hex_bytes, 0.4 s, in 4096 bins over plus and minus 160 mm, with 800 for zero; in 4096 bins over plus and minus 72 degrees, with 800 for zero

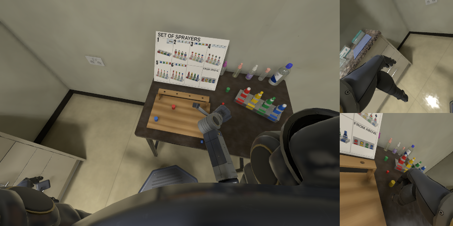R 260 675 348, 14 96 24, 76 -25 60, 13, tips 15 27 124, 15 67 125, 6 44 74, -10 40 66, -21 39 60. L -452 579 -12, 0 100 0, 79 0 -61, 96, tips 15 12 123, 21 -106 124, 4 -106 125, -13 -107 122, -28 -104 102. Base. Camera 743, 0 88 47, 100 0 0

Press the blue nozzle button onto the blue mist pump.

6F85A37547B28B6992DBF8008008008008008008008008008008008008008008007FC802800800800800000800800800800800800800800800800800800800800800800800800
